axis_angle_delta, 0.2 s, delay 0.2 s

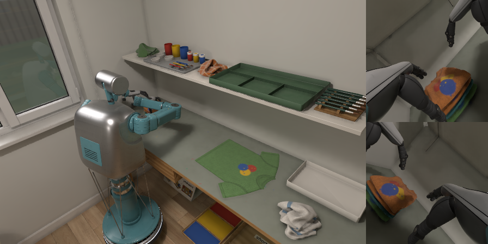R 516 41 970, 40 0 -92, 92 1 40, 96, tips 16 -12 123, 21 104 125, 4 107 125. L 562 219 966, 35 -20 -92, -80 45 -40, 96, tips 15 12 123, 21 -106 124, 4 -107 125. Base. Camera -756 -1156 1875, 68 51 -52, 55 -83 -9

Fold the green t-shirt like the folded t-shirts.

right position: -0.1 -0.2 0.1; rotation: 0.90 -0.44 0.04 0.1; thumb: 0.0 0.0 0.1; index: 0.0 0.3 -0.1; middle: 0.0 0.0 0.0
left position: -0.1 -0.1 0.1; rotation: 0.91 -0.42 0.04 0.1; thumb: 0.0 0.0 0.0; index: 0.0 0.1 0.0; middle: 0.0 0.0 0.0
base: -2.4 -4.9 -1.4
